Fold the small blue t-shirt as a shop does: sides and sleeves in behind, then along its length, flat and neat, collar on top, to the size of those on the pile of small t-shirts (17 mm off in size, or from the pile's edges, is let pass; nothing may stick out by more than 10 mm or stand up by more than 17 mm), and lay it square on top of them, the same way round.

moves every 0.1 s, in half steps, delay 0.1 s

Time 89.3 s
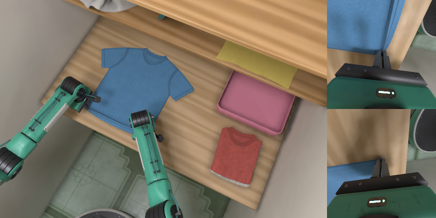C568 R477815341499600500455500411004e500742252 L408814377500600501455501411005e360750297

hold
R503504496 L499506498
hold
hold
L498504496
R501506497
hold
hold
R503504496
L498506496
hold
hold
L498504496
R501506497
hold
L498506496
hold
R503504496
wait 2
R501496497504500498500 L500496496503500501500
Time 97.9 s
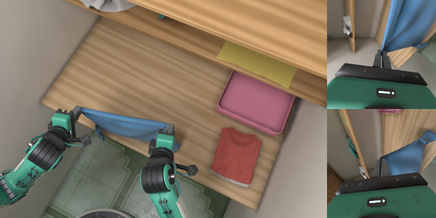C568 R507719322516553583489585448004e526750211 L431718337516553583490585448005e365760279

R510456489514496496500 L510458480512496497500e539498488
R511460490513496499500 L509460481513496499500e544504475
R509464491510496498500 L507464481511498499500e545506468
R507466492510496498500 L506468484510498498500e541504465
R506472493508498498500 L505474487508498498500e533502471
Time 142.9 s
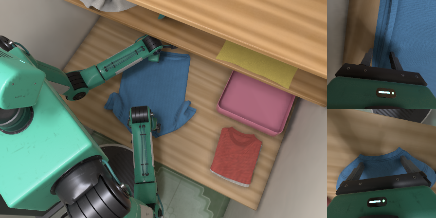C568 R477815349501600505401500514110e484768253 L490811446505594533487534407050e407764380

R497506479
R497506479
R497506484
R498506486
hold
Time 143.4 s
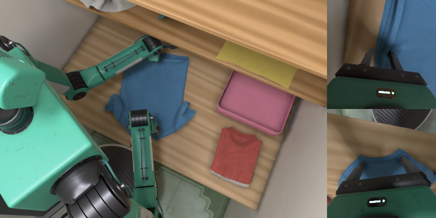C568 R477815346501600506401500514110e484768250 L490811446505594533487534407050e408764380

hold
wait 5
L498498501
L499498503
L500498504
L500498504
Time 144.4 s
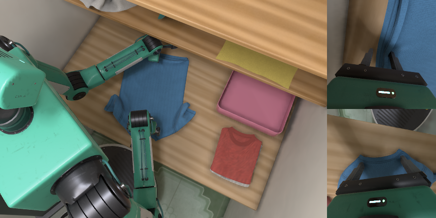C568 R477815345501600506401500514110e484767249 L490811446505594533487534407050e408764380

hold
hold
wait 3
L500496500
R498506492
R499506489 L499498503
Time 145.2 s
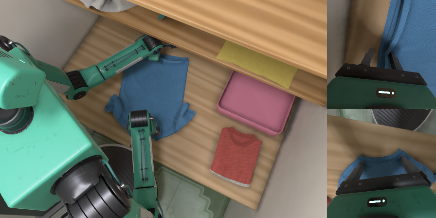C568 R477815345501600505401500514110e484767249 L490811447505594534487534407050e408764380

R499506487 L500498504
R499506487 L501496506
R498506486 L501496506
R498506486 L500498504
R499506487 L502498504
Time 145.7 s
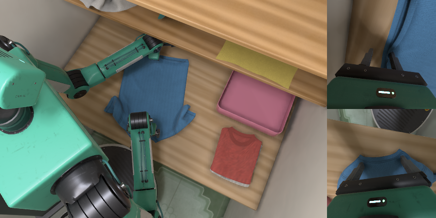C568 R477815343501600505401500514110e484767247 L490810449505594534487534407050e408763382

R498506490 L501498502
hold
hold
hold
L499494498
R497504495 L497488499497500499500
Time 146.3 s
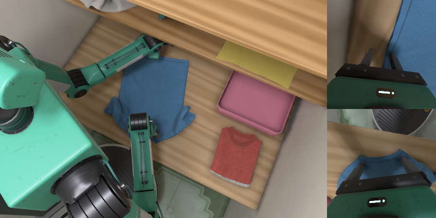C568 R477815342501600505401500514110e484767247 L491810449505594534487534407050e409763382

R497498495500488500500 L496486497496500500500
R498492496500476500500 L496486497496500500500
R499484498501472497500 L494484496496500500500
R498476501501470497500 L489482496496500502500
R495472503501470497500 L487482495496500502500
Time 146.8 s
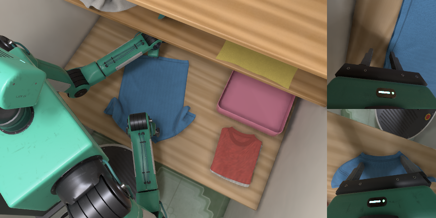C568 R476812342501600506400501494110e489766247 L489806449505595530487530406050e408763382

R492472506501470497500 L484484494496500500500
R490472507501470497500 L480484494496500500500
R486470509501472497500 L477484493496500502500
R485470511501472497500 L474486492496500502500
R483470515501470497500 L469488490496500500500
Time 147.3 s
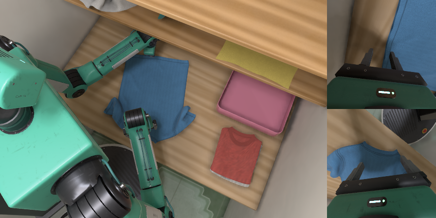C568 R474804345502600507406504467110e495765251 L484802447504596526486526405050e405764382

R480472518501470497500 L465490492496500500500
R476472520501472497500 L464490490496500502500
R473474522501472497500 L462492489496500502500
R474476524503472496500 L460492490496500500500
R471478523501470497500 L460494490496500500500
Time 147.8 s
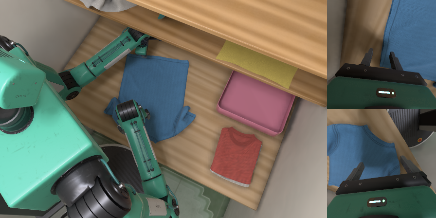C568 R468797351503600509419507442110e499764261 L474800445504597522486523404050e397766380

R467480524501470497500 L460496490496500502500
R468484526501472497500 L460496490496500502500
R467486524501472497500 L461496492496500500500
R468488522501470497500 L461498492496500500500
R466490522501470497500 L464498490496500502500
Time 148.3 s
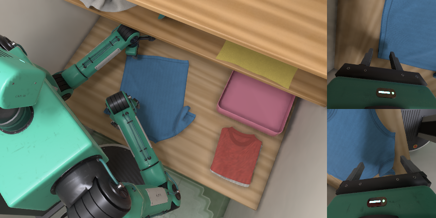C568 R460793357503599510436509424110e499763270 L465800443503598519486519403050e390767378

R470492521501472497500 L467498491496500502500
R471494518503472496500 L471498494496500502500
R472496515503472496500 L473500495496500502500
R474498515501470497500 L475498494496500500500e490502494
R477500513501470497500 L479498497
